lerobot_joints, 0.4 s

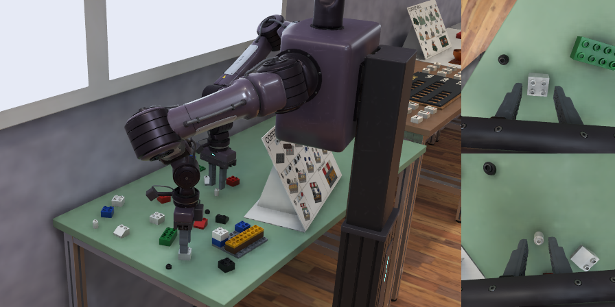R joints 86 33 -124 101 -55 -10 81, 407 -150 43, 0 0 -100, 97 -26 0, 29. L joints 71 55 -112 117 -61 -26 -10, 318 208 42, 0 0 -100, 38 -93 0, 45. Torso joints 800. Base. Camera -377 1435 917, 39 -83 -40, -90 -44 4
{"right_j1.pos": 85.7, "right_j2.pos": 33.0, "right_j3.pos": -123.5, "right_j4.pos": 101.4, "right_j5.pos": -55.0, "right_j6.pos": -10.2, "right_j7.pos": 81.0, "right_grip.pos": 26, "left_j1.pos": 71.4, "left_j2.pos": 54.5, "left_j3.pos": -111.6, "left_j4.pos": 117.5, "left_j5.pos": -60.7, "left_j6.pos": -26.3, "left_j7.pos": -9.7, "left_grip.pos": 41, "t1.pos": 800.0, "forward.pos": 0.0, "left.pos": 0.0, "turn_left.pos": 0.0}

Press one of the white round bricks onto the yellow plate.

{"right_j1.pos": 85.7, "right_j2.pos": 33.0, "right_j3.pos": -123.5, "right_j4.pos": 101.3, "right_j5.pos": -55.0, "right_j6.pos": -10.2, "right_j7.pos": 81.0, "right_grip.pos": 26, "left_j1.pos": 70.1, "left_j2.pos": 53.8, "left_j3.pos": -111.9, "left_j4.pos": 115.7, "left_j5.pos": -59.0, "left_j6.pos": -26.7, "left_j7.pos": -11.0, "left_grip.pos": 41, "t1.pos": 800.0, "forward.pos": 0.1, "left.pos": 0.0, "turn_left.pos": 0.0}
